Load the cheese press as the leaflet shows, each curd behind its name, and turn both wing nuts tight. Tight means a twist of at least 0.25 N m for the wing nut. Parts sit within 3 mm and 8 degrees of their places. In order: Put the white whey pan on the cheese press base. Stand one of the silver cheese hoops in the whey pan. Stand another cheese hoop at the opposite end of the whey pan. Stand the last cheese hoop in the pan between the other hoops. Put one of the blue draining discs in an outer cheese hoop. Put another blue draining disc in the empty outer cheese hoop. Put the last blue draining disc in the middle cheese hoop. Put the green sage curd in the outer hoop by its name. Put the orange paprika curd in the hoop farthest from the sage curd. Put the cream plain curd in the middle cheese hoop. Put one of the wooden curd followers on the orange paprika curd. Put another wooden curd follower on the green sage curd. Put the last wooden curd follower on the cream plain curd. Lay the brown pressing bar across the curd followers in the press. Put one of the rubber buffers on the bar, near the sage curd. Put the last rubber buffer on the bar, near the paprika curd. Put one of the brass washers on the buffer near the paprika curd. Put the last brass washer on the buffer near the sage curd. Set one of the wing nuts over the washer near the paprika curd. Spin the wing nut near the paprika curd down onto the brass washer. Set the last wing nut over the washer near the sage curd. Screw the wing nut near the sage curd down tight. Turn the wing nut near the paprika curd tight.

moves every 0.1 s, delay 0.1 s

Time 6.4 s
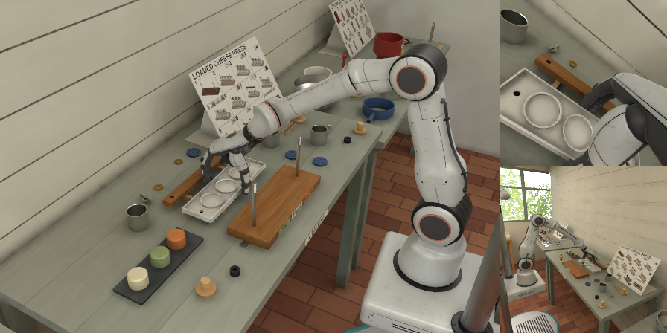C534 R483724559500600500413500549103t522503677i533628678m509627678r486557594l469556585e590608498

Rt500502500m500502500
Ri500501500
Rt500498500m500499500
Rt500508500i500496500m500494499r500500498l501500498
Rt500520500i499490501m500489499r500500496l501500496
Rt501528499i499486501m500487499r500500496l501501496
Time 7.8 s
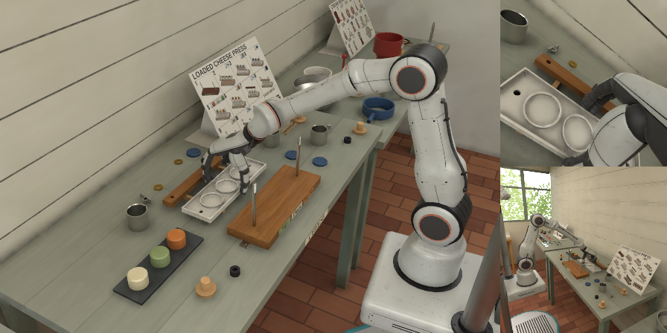C534 R483724559500600500413500549094t522509677i534625679m509624678r486558583l470558575e590608498

R501493499r499502498l500501498
R502481499
R504467498
R509457496r500502498
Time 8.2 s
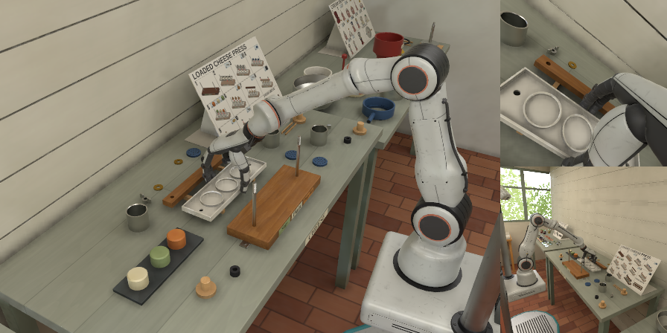C534 R483721559500600500413500549094t522509677i534625679m509624678r486559581l469559573e591608497

R512452494
R514449494
R514449494
R514450494
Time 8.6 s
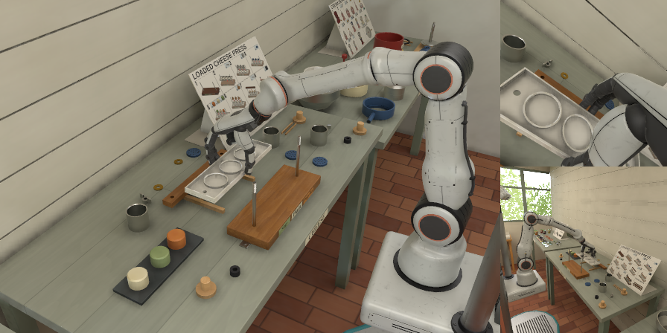C534 R487702557499600501413499549094t522509677i534625679m509624678r486561579l469559572e602604491

R517452492
R522454489
R530466485
R539482481
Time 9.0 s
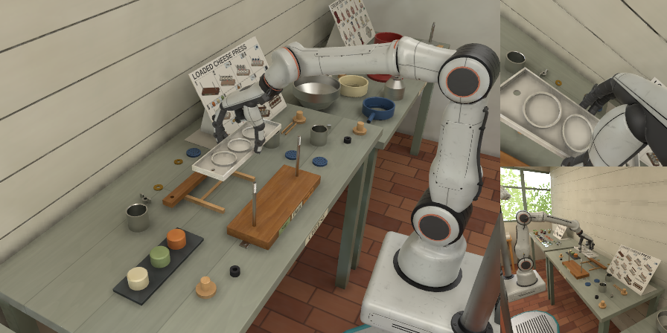C534 R495682553499600501413499550094t522509677i534625679m509624678r486561579l469559572e612603484

R544496478
R544503479
R538506482
R529507486
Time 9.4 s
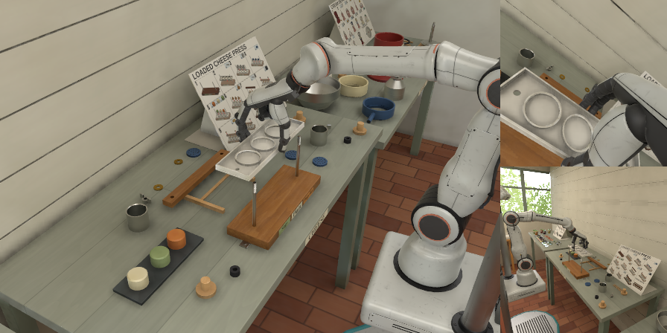C534 R512678544498600501413498550094t522509677i534625679m509624678r486561579l469559572e629604473

R518505491
R508502496
hold
hold
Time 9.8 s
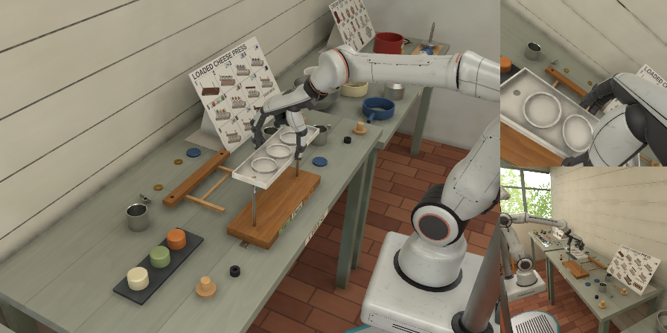C534 R520680540499600501413499550094t522509677i534625679m509624678r486561579l469559572e636607467

hold
hold
R501500501500500499500
R500502501
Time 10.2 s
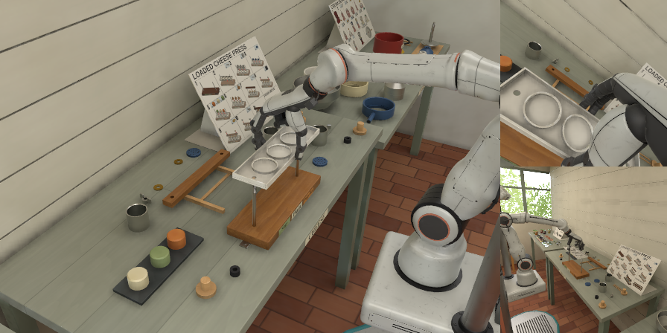C534 R520681540500600500413500550094t522509677i534625679m509624678r486561579l469559572e635606468

R500504501499499500500
R500504501
R500504501500499500500
R500504501
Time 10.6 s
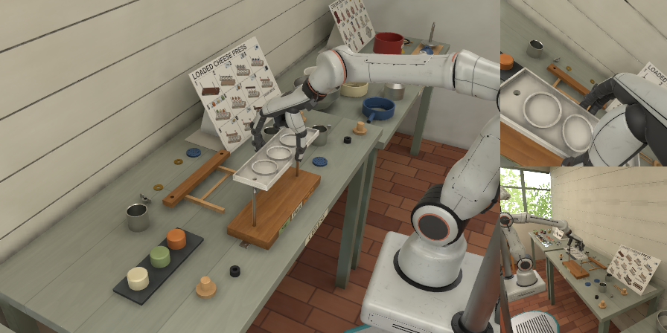C534 R520682541500600499413501549094t522509677i534625679m509624678r486561579l469559572e634606468

R501504500
R501504500
R501504500
R500504500
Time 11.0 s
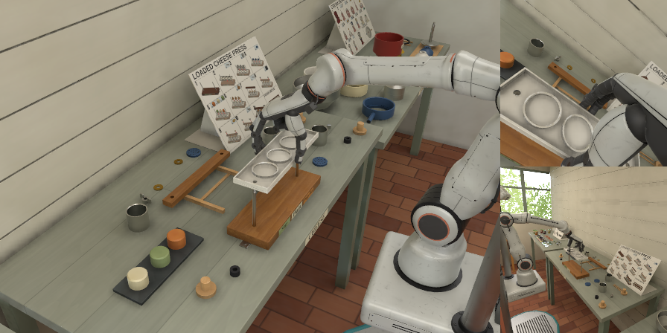C534 R520684541501600499412501548094t522509677i534625679m509624678r486561579l469559572e634606468

R500502500
hold
hold
R501510500
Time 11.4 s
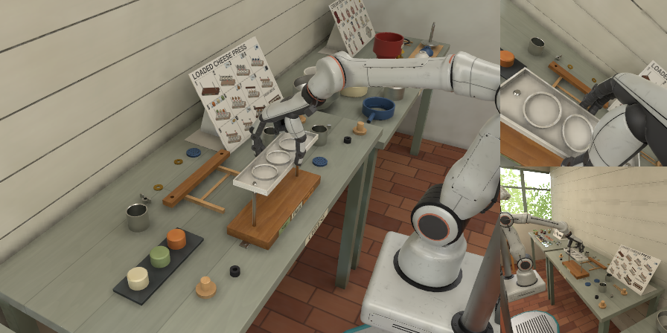C534 R520686541501600500412501548094t522509677i534625679m509624678r486561579l469559572e634606468

R501521500
R501529501
R500531501
R501534500
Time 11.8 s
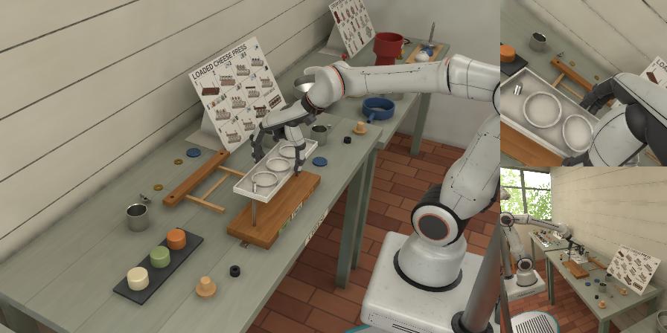C534 R520694541501600499412501548094t522509677i534625679m509624678r486561579l469559572e632606469

R501534499
R501533500
R501532500
R501528500
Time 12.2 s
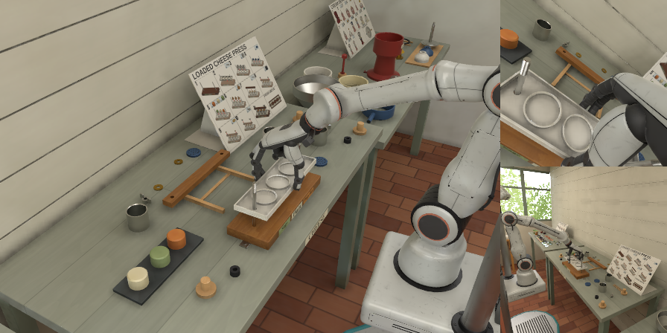C534 R520709541501600499412501548094t522509677i534625679m509624678r486561579l469559572e628604473

R501522500
R501511500
hold
hold
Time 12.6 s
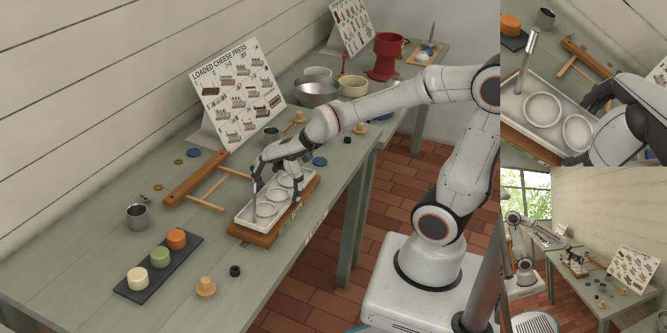C534 R520718541501600499412501548094t522509677i534625679m509624678r486561579l469559572e624604476

hold
R500499500
R500501499501500500500
R500502499502500501500
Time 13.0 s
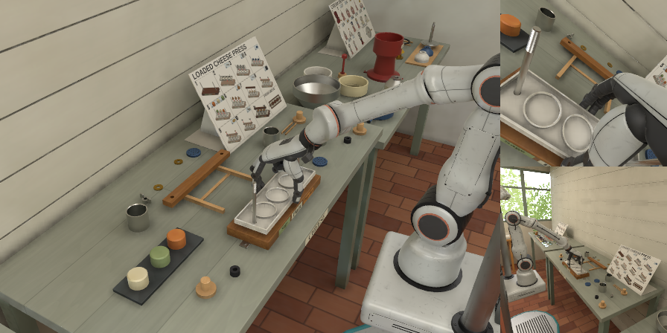C534 R520718541501600500412501548094t522509677i534625679m509624678r486561579l469559572e624604475

R500503500
R500503500
hold
hold
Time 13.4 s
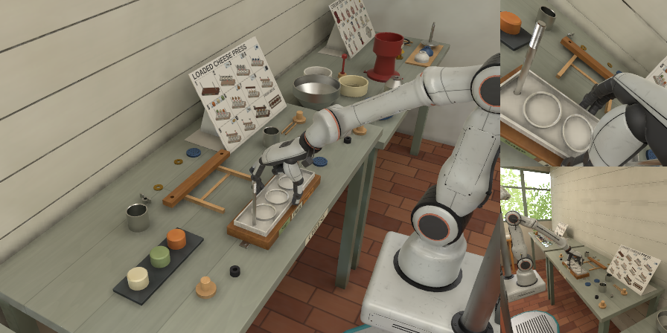C534 R520720541500600501412499548094t522509677i534625679m509624678r486561579l469559572e624604476

hold
hold
R500500500
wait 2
R500501500t500513500i499495500m500492499
Rt500501500i500500501m500499500
Rt500499500i500501500m500501500
Rt500499500i500502500m500502500
Rt500499500i500502500m500502500
Rt500498500i500503500m500503500
Rt500494500i500507500m500507500r500498505l501498504
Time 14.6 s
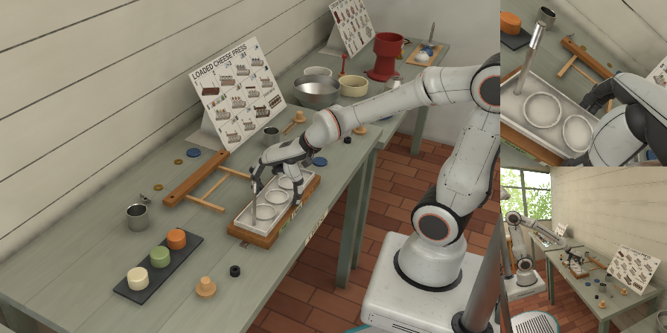C534 R520720541499600501412499548099t521506677i533627679m509627678r486561579l469559572e624604476

Rt500495500i500505499m500508500l500498504
Ri500502499m500507500r500496506l501498508
Rm500502500r500498507l501498506
R500493500m500499500r500499506l500500504
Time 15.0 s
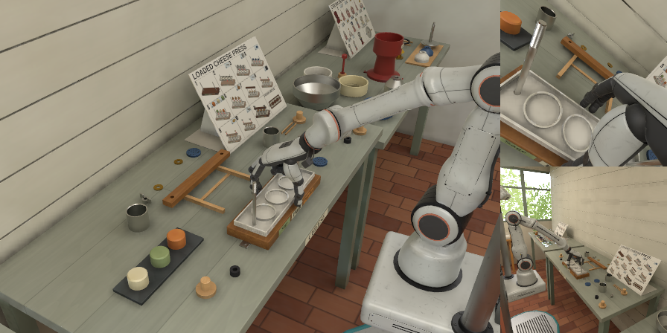C534 R520720540500600501412499548111t521501677i534632678m509634678r486558585l469557577e624604476

R500481501m500498500r500501505l500500502
R497478511m500498500r500500503l500500503
R492485529500501500500r500500503l501500502
R487494543l501500502
